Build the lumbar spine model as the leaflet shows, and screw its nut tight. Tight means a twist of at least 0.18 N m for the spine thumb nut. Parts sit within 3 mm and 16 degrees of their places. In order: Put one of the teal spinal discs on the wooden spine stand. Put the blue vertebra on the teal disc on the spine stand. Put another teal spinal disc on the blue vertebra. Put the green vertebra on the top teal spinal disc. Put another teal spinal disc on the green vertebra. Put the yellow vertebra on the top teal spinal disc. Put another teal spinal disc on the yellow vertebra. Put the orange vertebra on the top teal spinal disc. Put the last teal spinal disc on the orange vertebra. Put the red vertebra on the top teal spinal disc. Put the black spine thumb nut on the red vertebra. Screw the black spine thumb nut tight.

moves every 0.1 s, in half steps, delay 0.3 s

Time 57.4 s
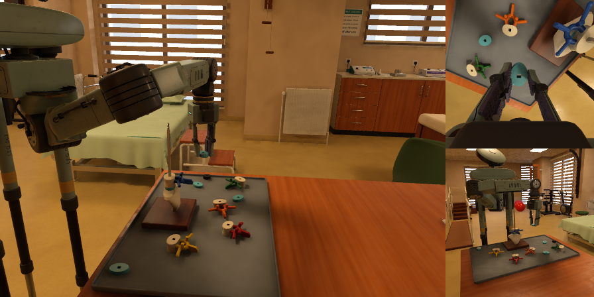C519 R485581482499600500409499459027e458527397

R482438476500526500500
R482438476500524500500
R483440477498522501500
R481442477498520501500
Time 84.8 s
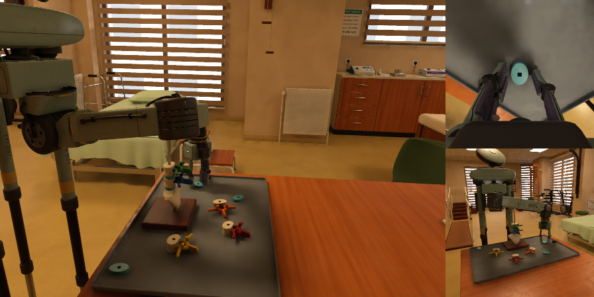C519 R480622510499600500423499437044e475544421

R500500500500500500478
R500500500
hold
hold
hold
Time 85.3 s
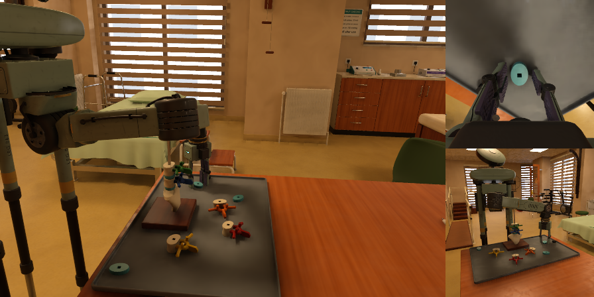C519 R480622510499600500422499437043e475544421

hold
hold
R500500500500500500495
hold
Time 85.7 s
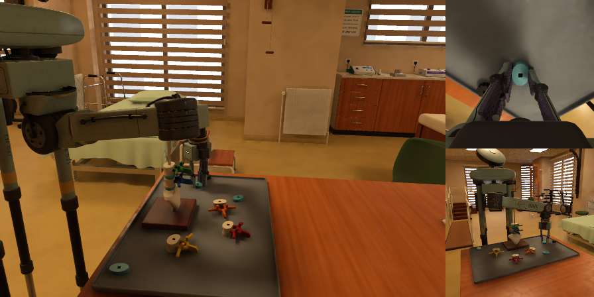C519 R480622510499600500422499437027e475544421

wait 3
R500492500
R502482499
R502474499
R500468500
R501458502
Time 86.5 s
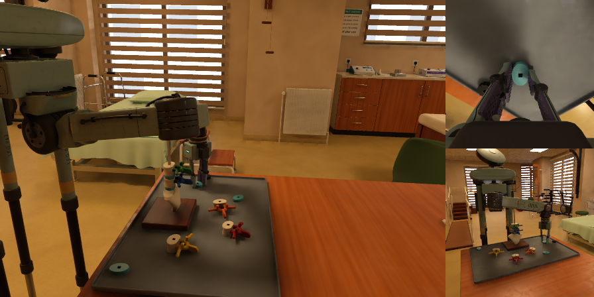C519 R480621510499600500423499437027e475544421

R501450502
R498440501
R498434501500502500500
R498432497500506500500
